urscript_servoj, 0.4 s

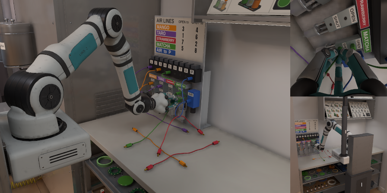R joints -24 55 103 -157 61 -114, 762 219 145, 99 6 -16, 10 -96 26, 4, tips 0 -10 147, 7 -3 146, 7 9 148, -5 7 146, -9 -4 147. Torso joints 764. Base. Camera -85 -711 594, 55 77 -32, 81 -58 0
servoj([-0.4210, 0.9656, 1.8039, -2.7318, 1.0668, -1.9861])
rq_move(249)
set_thumb([0.000, -0.010, 0.147])
set_index([0.007, -0.003, 0.146])
set_middle([0.007, 0.009, 0.148])
set_ring([-0.005, 0.007, 0.146])
set_little([-0.009, -0.004, 0.147])
set_torso([0.764])
set_base([0.000, 0.000, 0.0000])

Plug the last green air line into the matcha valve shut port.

servoj([-0.4225, 0.9628, 1.8098, -2.7304, 1.0681, -1.9854])
rq_move(224)
set_thumb([0.000, -0.020, 0.147])
set_index([0.014, -0.004, 0.146])
set_middle([0.012, 0.016, 0.148])
set_ring([-0.010, 0.014, 0.148])
set_little([-0.016, -0.005, 0.148])
set_base([-0.001, 0.000, 0.0006])
